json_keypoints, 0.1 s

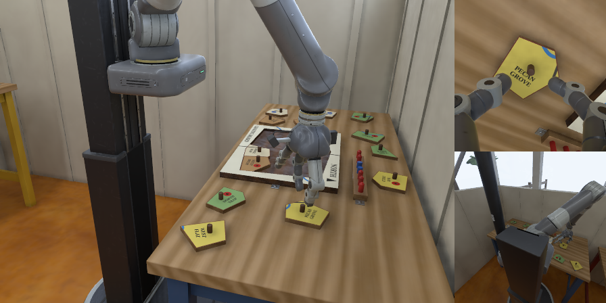R 531 -167 75, 0 0 -100, -44 90 0, 48, tips 0 -37 176, 30 125 157, 0 34 178, -30 124 157. Base. Camera 578 -990 517, -27 88 -39, 96 29 1
{"arm": {"points": [530.5, -166.9, 195.1, 545.4, -197.0, 75.1, 515.8, -136.3, 75.2], "thumb": [0.0, -36.7, 175.9], "index": [30.3, 124.8, 156.6], "middle": [0.0, 34.1, 178.3], "ring": [-30.3, 124.5, 156.7]}, "base": [0.0, 0.0, 0.000]}

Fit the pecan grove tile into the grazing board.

{"arm": {"points": [530.1, -165.9, 185.0, 543.7, -193.4, 64.9, 516.7, -138.0, 65.0], "thumb": [0.0, -33.7, 175.4], "index": [30.3, 123.9, 157.0], "middle": [0.0, 29.6, 177.8], "ring": [-30.3, 124.5, 156.6]}}
